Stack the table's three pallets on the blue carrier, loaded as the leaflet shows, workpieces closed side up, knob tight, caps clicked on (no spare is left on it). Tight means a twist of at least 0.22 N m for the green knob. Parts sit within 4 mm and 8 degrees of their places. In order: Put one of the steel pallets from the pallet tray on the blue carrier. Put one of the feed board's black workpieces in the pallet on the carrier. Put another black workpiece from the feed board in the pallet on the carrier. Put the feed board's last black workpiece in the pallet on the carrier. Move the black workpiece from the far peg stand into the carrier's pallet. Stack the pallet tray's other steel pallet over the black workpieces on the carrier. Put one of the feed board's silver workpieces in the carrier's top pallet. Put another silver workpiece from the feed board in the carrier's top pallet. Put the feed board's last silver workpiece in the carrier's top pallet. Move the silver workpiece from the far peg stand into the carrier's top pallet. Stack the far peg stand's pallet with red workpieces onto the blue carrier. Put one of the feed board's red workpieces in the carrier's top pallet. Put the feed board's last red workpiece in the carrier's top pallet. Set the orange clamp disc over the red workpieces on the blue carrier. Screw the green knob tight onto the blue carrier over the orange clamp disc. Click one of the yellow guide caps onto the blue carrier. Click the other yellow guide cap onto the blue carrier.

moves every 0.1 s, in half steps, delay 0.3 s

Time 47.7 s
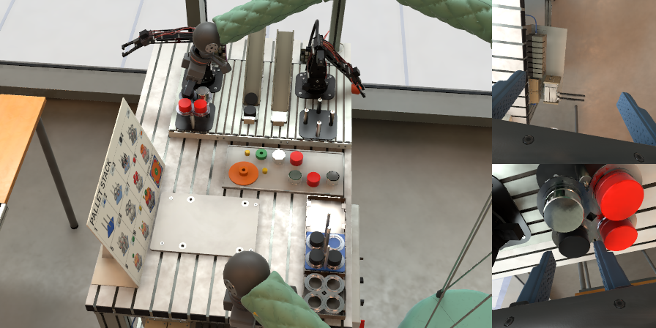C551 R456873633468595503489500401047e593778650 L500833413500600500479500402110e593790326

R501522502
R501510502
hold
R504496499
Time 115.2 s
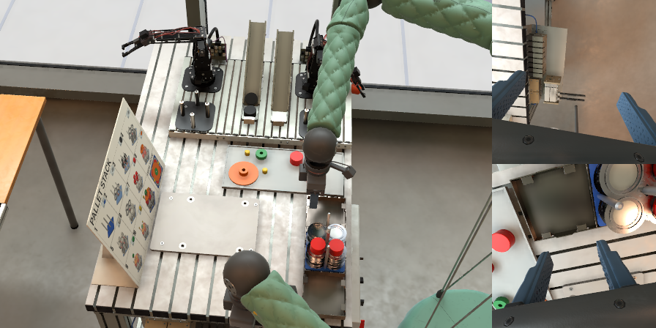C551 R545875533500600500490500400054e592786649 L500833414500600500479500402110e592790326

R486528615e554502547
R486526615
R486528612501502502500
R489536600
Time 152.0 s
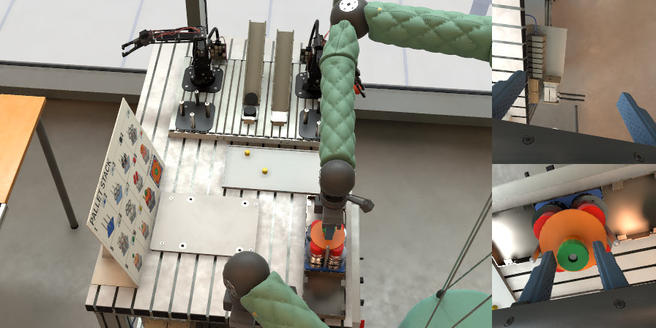C551 R554873500500600500510500401045e575794623 L500833413500600500479500402110e592790326

R501496502500392500500
R502498503500390500500e490472487
R504498502500392500500
R503496500500390500500
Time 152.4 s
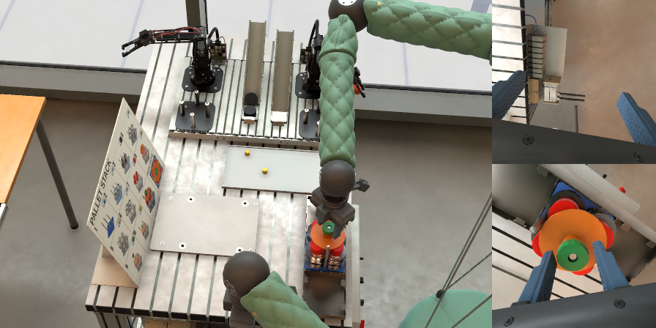C551 R554873500500600500578500437045e573788621 L500833413500600500479500402110e592790326

R503498500500392500500e491480489
R501498502500392500500
R501496502500392500500e492478486
R501496502498392501500
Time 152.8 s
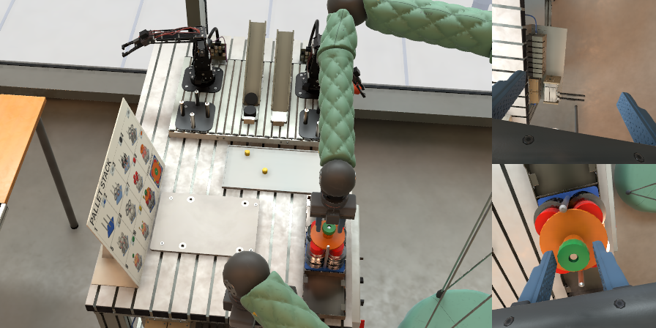C551 R554873500500600500600500501045e572783620 L500833413500600500479500402110e592790326

R504496502498394501500e493476488
R504498502500392500500
R501496502501392502500
R501496502500390500500
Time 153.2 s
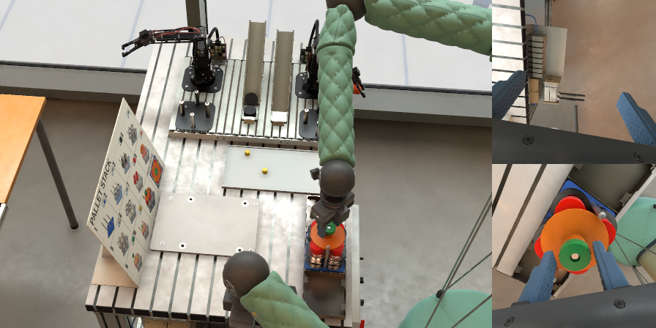C551 R554873500500600500562500579045e571776619 L500833413500600500479500402110e592790326

R503496500500390500500e492480483
R503498500500392500500
R503498500500390500500
R502500503500390500500
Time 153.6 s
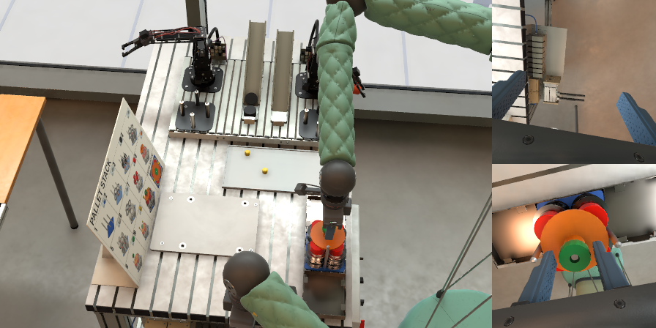C551 R554873501500600500487500599045e570771617 L500833413500600500479500402110e592790326

R501496502500418500500e495490491
R501496502500458500500
hold
hold
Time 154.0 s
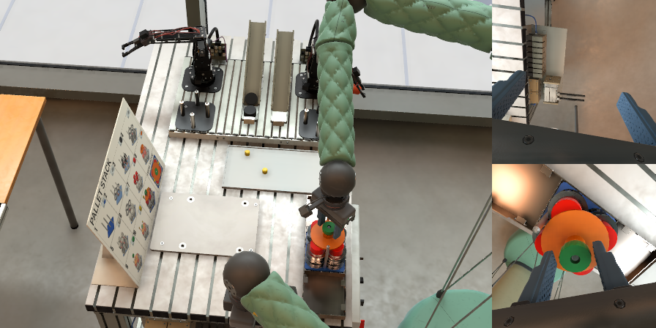C551 R554873501500600500421500562045e569768615 L500833413500600500479500402110e592790326

hold
R504498502498500501460
R504498502500500500460
R502498503500500500460
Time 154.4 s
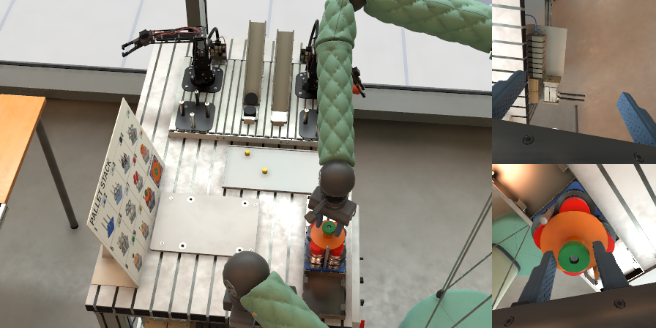C551 R554873500500600500415500553045e569767615 L500833413500600500479500402110e592790326

R501496502500500500464
hold
hold
hold
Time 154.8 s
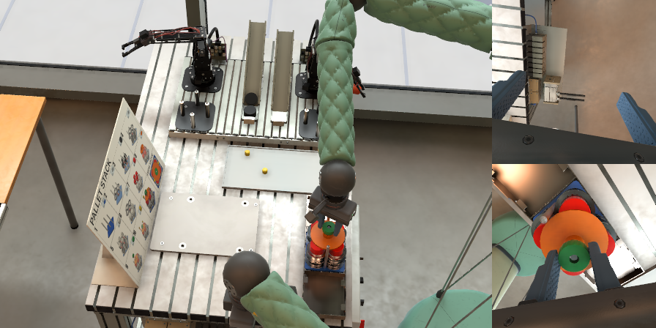C551 R554873501500600500415500553035e569767615 L500833413500600500479500402110e592790326

hold
R501498502500510500500
R503498500500524500500
R501500502500552500500
R501500502500586500500e499522498
R501500502500608500500
R503500500500612500500e500528503
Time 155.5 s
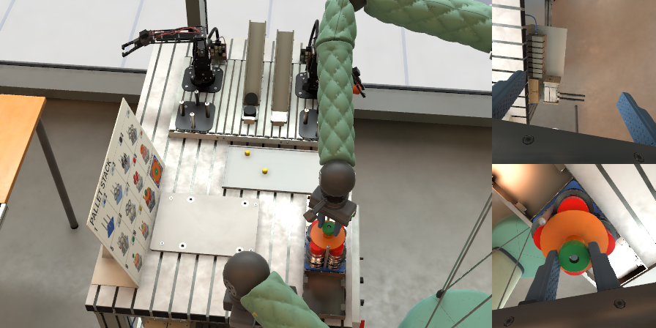C551 R554873501500600500422500563035e569769616 L500833413500600500479500402110e592790326

R503500500500612500500
R503498500500614500500e501530502
R503498500498616501500
R503498500500616500500e501528502
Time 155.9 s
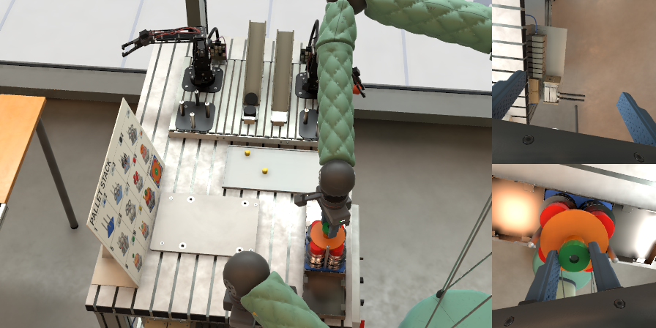C551 R554873501500600500487500599035e570773617 L500833413500600500479500402110e592790326

R503498500500616500500
R503498500500612500500
R503498500500612500500e502530499
R503498500500612500500
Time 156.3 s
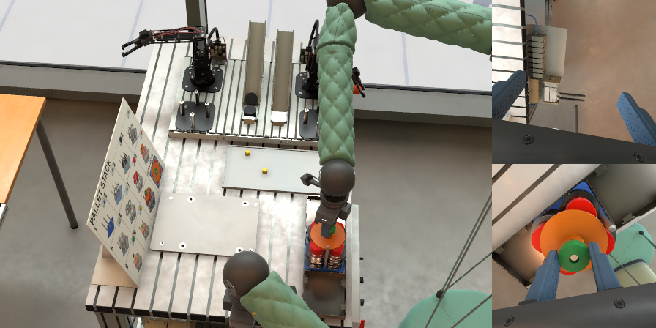C551 R554873501500600500558500582035e571777619 L500833413500600500479500402110e592790326

R503498500500612500500
R503498500500614500500e504536502
R503498500500614500500
R503498500500614500500
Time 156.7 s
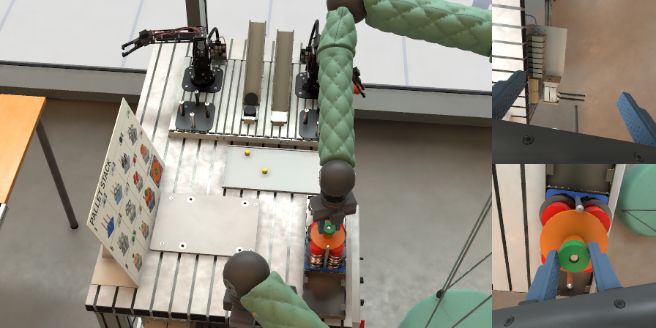C551 R554873500500600500600500503035e572784621 L500833413500600500479500402110e592790326

R503498500500614500500e506538501
R503498500498614501500
R503498500500614500500e505536496
R503498500500612500500
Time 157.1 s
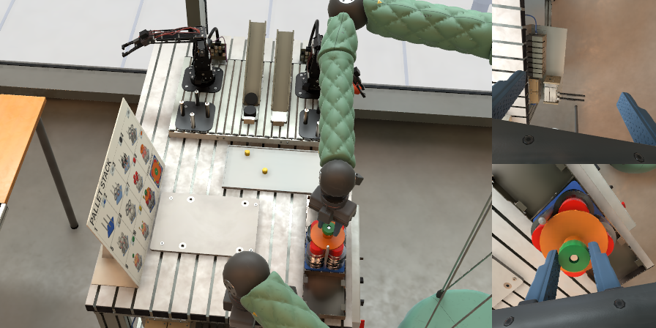C551 R554873500500600500569500428035e574791622 L500833413500600500479500402110e592790326

R501498502500614500500
R501498502500614500500e507536499
R503498500500614500500
R503498500500612500500
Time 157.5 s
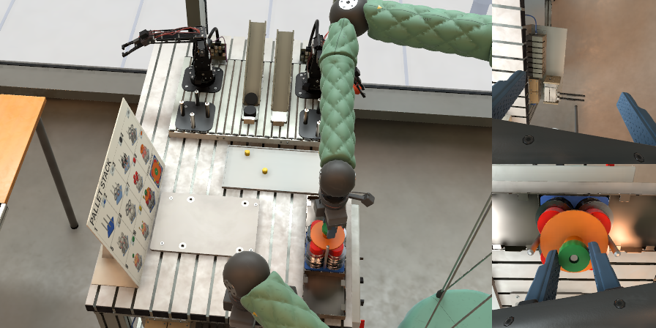C551 R554873500500600500494500400035e576798623 L500833413500600500479500402110e592790326

R503496500500616500500e509544495
R503496500500616500500
R503496500500588500500
R503496500500544500500
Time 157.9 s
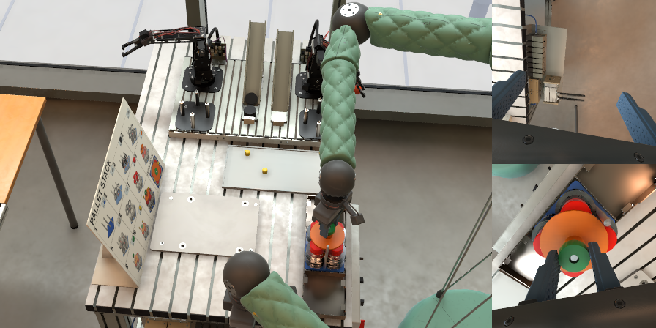C551 R554873501500600500429500430035e577804624 L500833413500600500479500402110e592790326

hold
hold
hold
hold
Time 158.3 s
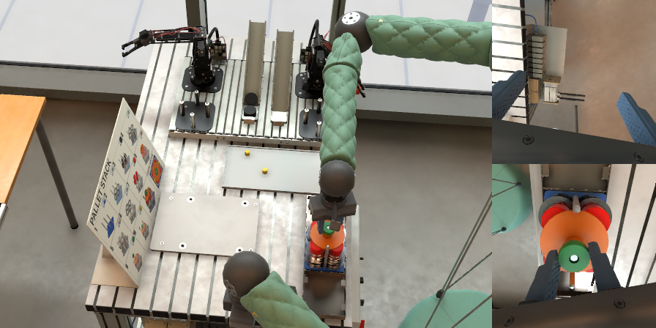C551 R554873501500600500401500484035e580811624 L500833413500600500479500402110e592790326

R503496500500500500515
R503496500500500500510
hold
hold
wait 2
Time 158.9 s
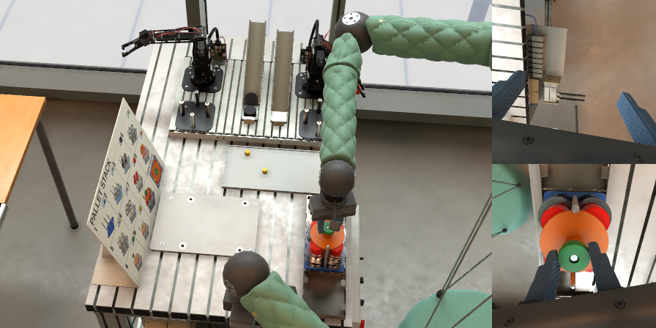C551 R554873501500600500401500484044e579811624 L500833413500600500479500402110e592790326

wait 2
R504498502500476500500e494488495
R503498500500434500500
R501496502500404500500e486466495
R503498500500394500500
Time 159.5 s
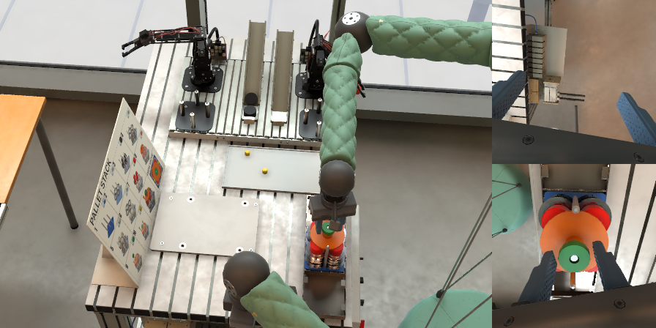C551 R554873500500600500402500482045e579810624 L500833413500600500479500402110e592790326

R503496500500392500500e485466491
R503496500500392500500
R502496503500392500500e488464494
R504498502500390500500
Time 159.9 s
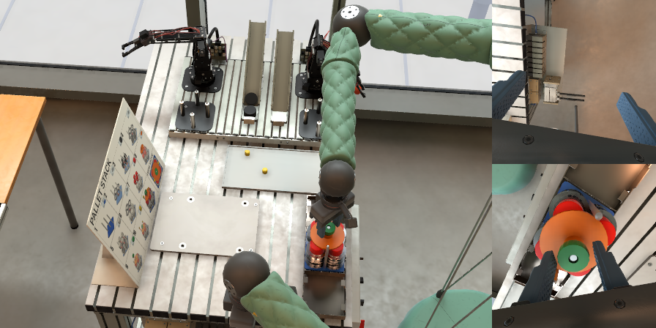C551 R554873500500600500435500424045e577802623 L500833413500600500479500402110e592790326

R504496502500390500500
R502496503500390500500e490472490
R501496502500394500500
R503498500500392500500e489470489
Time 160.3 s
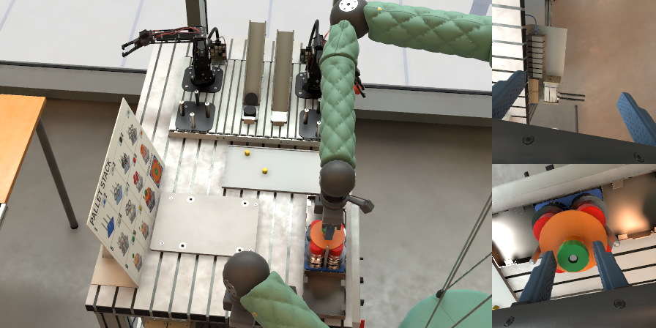C551 R554873500500600500509500400045e575795623 L500833413500600500479500402110e592790326

R504498502500392500500
R501496502500392500500
R501498502500394500500e490474487
R504498502500390500500
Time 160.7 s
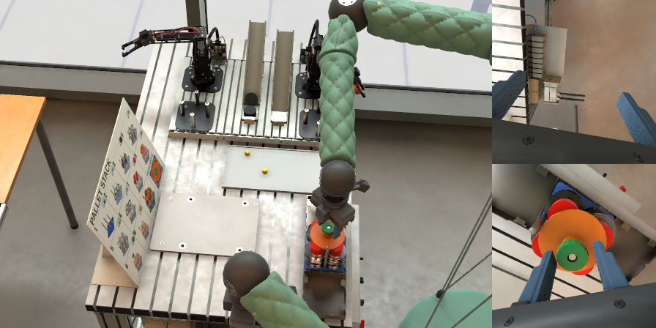C551 R554873500500600500570500429045e573790622 L500833413500600500479500402110e592790326

R503496500500392500500
R503496500500392500500e491476485
R501496502500390500500
R502496503501390502500
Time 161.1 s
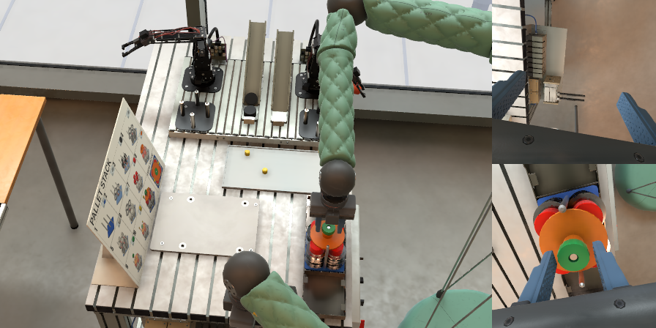C551 R554873500500600500600500510045e572782620 L500833413500600500479500402110e592790326

R502498503500392500500e493482488
R501498502500390500500
R501498502500394500500
R503498500500392500500e491484489
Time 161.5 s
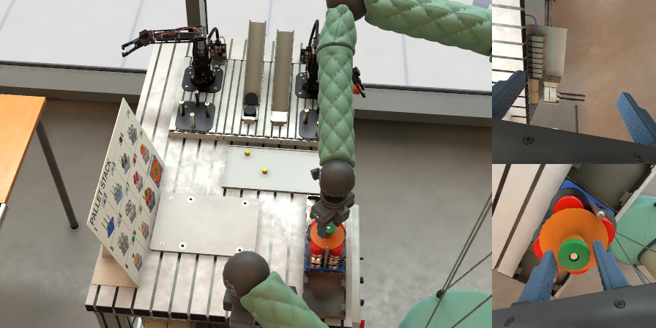C551 R554873500500600500570500571045e571778619 L500833413500600500479500402110e592790326

R503496500498392501500
R503496500500392500500e493480488
R504498502500390500500 Le489508509
R503498500500394500500
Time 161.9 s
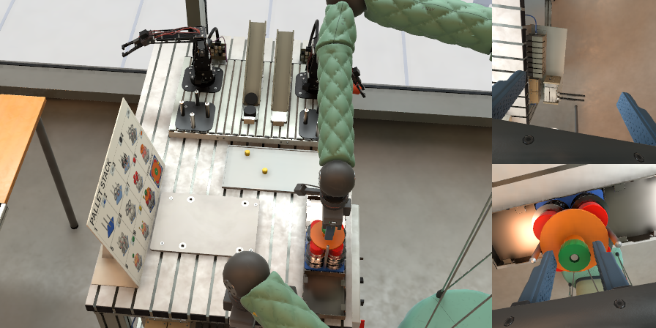C551 R554873501500600500489500599045e570772617 L500833413500600500479500402110e592790326

R502500503500416500500e495490491
R501492502498456501500
hold
R504498502500500500500
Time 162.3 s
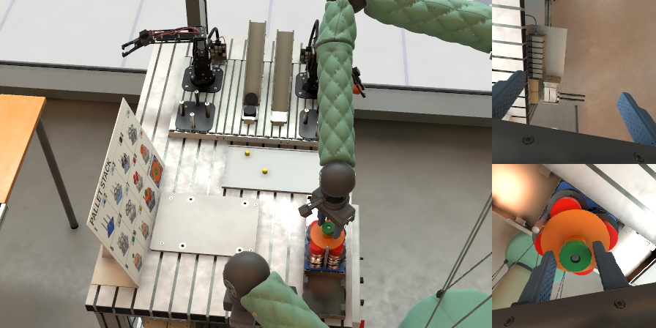C551 R554873501500600500428500569045e569769616 L501833413500600500479500402110e592791326

R501498502
R501498502500500500460
R503498500500500500460
R503498500500500500460
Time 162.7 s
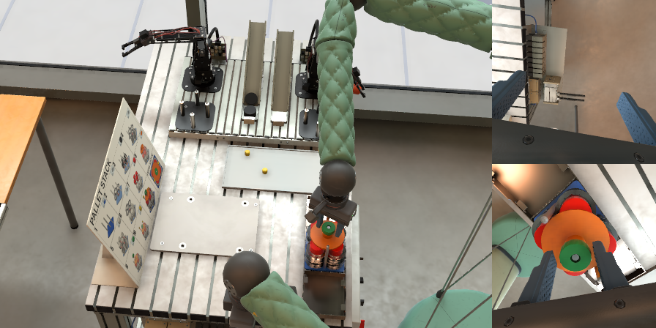C551 R554873501500600500416500554045e569767615 L500833413500600500479500402110e592790326

R503498500500500500490
R503498500500500500490
R504498502500500500490
R503498500500510500500
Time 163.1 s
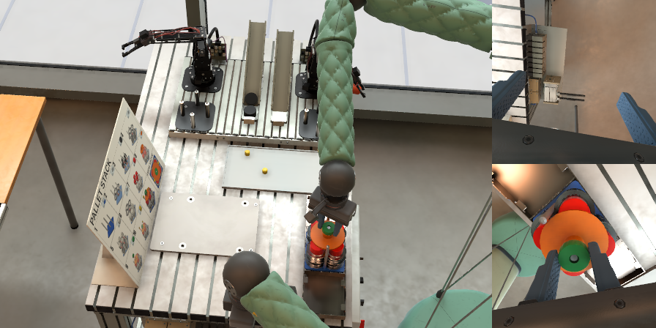C551 R554873501500600500416500554034e569767615 L500833413500600500479500402110e592790326

R503500500500526500500
R503500500500552500500
R503500500500584500500
R503500500500606500500e499524498
R503500500500616500500
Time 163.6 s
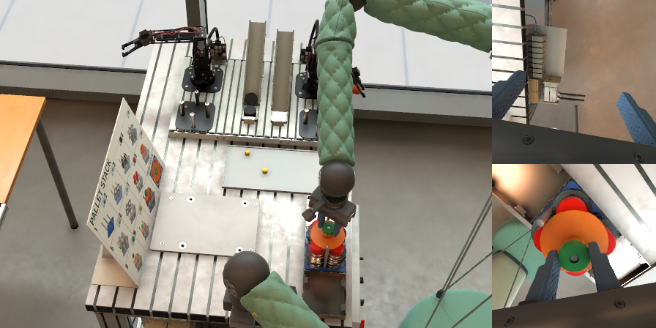C551 R554873501500600500423500564034e569767615 L500833413500600500479500402110e592790326

R503500500500616500500
R503500500500614500500
R503500500500616500500e501532502
R503500500500614500500
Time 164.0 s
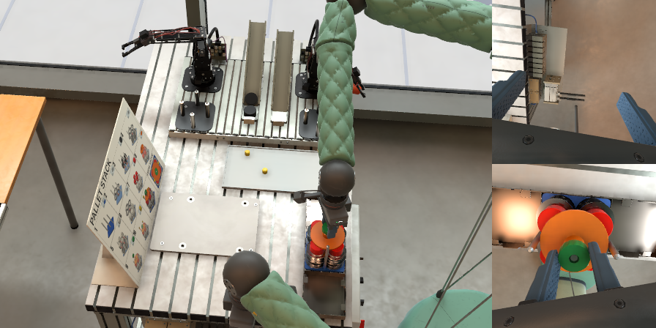C551 R554873501500600499488501599034e570771617 L500833413500600500479500402110e592789326

R503498500500616500500e501528502
R503498500500616500500
R504498499500616500500
R503498500500616500500e503534500
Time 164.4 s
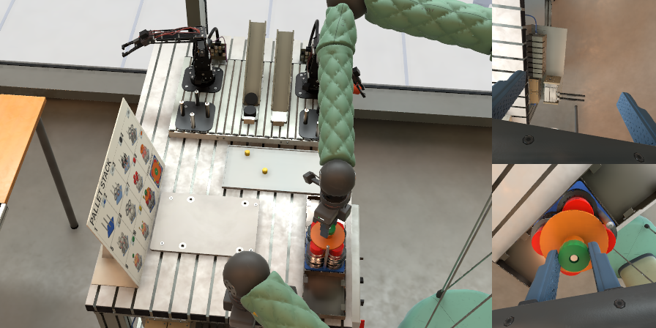C551 R554873501499600500573501569034e571778619 L500833413500600500479500402110e592790326

R503498500500612500500
R503498500500616500500e503532500
R503498500499616498500
R503498500498614501500
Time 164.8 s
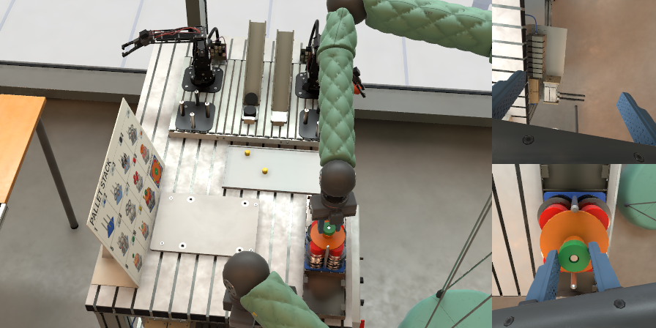C551 R554873500499600501600501492034e572784621 L500833413500600500479500402110e592790326

R503498500498612501500e506536501
R502498499498612501500
R502498499498612501500
R503498500498614501500e508542501
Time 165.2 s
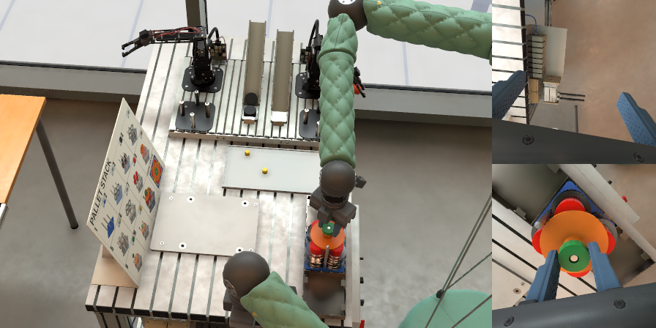C551 R554873500500600501569501427034e573789622 L500833413500600500479500402110e592790326

R501498502498616501500
R501498502498612501500e508538501
R501498502498614501500
R503498500498614501500e510542500
